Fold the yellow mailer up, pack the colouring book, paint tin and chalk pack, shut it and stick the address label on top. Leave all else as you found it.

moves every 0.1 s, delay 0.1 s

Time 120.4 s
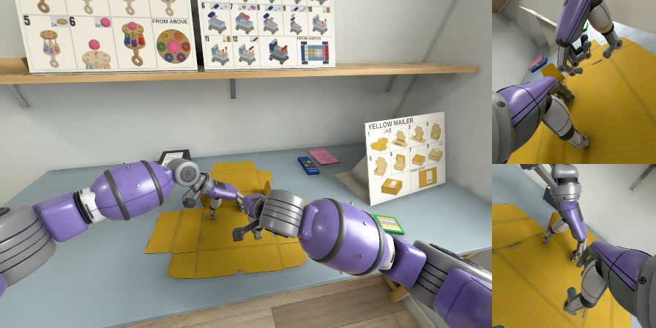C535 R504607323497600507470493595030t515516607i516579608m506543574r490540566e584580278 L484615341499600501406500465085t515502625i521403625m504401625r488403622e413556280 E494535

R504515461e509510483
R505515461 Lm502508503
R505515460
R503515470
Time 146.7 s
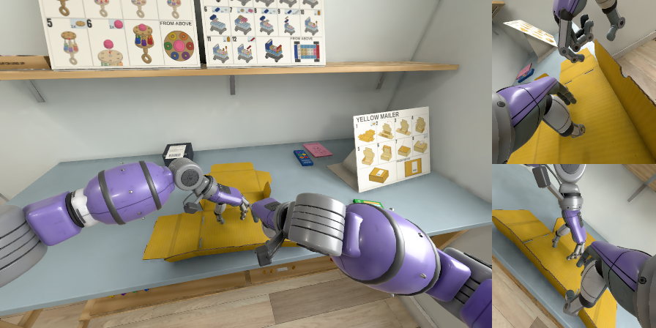C535 R512597310498600506459494591036t515512611i515582612m506543574r490540566e593577273 L489611331497600500405497469047t516477625i520419626m504411625r488409622e411555279 E494535

R526499495498488499500 L506510493t499517500i501494499m500499500r500501500
R526498496498487499500t500498505i500504506 L501515498m499500500
R525498495498488500500t500497505 L500517500m500499500
R526498492499488500500t500497505i500503506 L500514500
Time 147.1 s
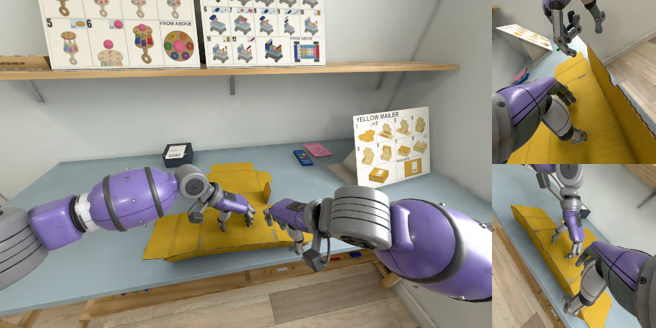C535 R523595308499600503442496581043t515508618i515587619m506543574r490540566e608567264 L492614328498600500404498472066t515493624i521412625m504412625r488412622e411557279 E494535

R527499490499488499500t498497505i500502504 Lm500498501
R527500489498488499500t501498503i500503502 Li499498501m500497501
R526501488498488499500t503496502i500503501 Li499497501m500496501
R523505486499489500500t502495500i500504500
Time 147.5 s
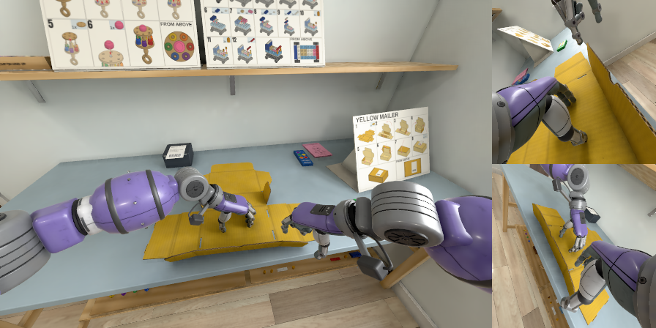C535 R535595303499600502428498569049t514504624i515591625m506543574r490540566e620553253 L493615328500600501404500472066t515494624i522414625m504415625r488411622e411558279 E494535

R520510485499491500500t499495500i500503500 Li499496500m499495501
R515520489499494500500t498496500i500503500 L498513499
R509530495499497500500t499496500i500504500 Li499495500
R505529499 Lt501501500m500495501
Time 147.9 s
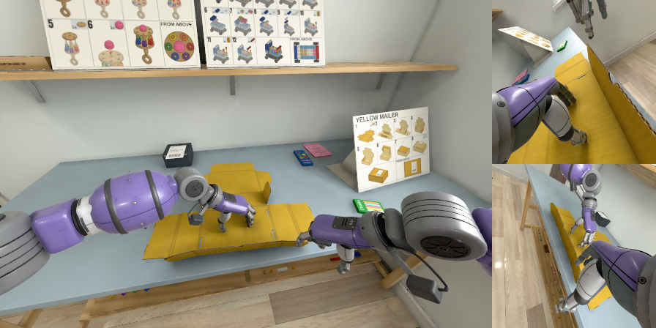C535 R543599297500600501419499559057t515498625i515596625m506543574r490540566e625539243 L493614328500600501404501472066t514494624i521414625m504413625r488411622e411558279 E494535

R502515500
Li499495500
Lt501501501i499494500m500494501
hold
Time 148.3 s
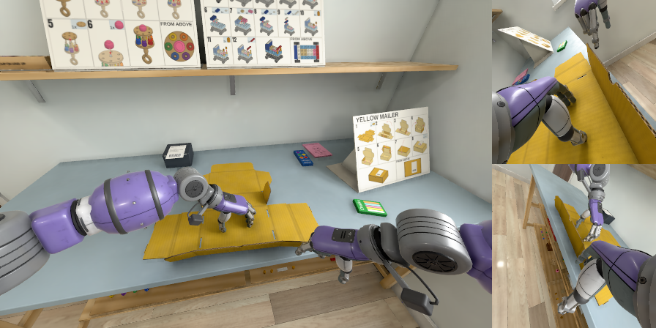C535 R545606296500600500419500558061t515495624i515599625m506543574r490540566e625541243 L493614328500600501404501472066t515494624i521413626m504413625r488411622e411558279 E494535

hold
R500500502 Lt501502500
R500500503 Li499494499
hold
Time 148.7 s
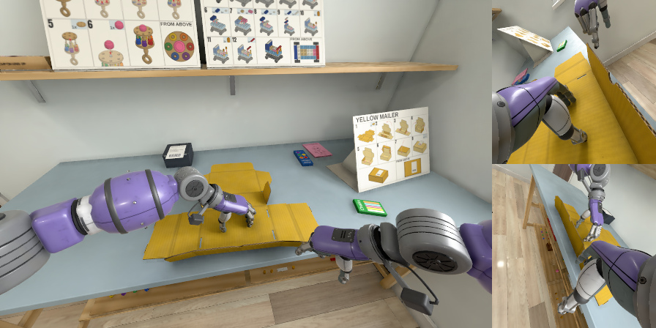C535 R545606296500600500419500558061t515495624i515599625m506543574r490540566e625541243 L493614328500600501404500472066t515493625i521413626m504412625r488411622e411557279 E494535

Lt502503499m499494501
Lt501502500i500501500
Li501504501m499492502
R501501502
R503505507 Li501505500
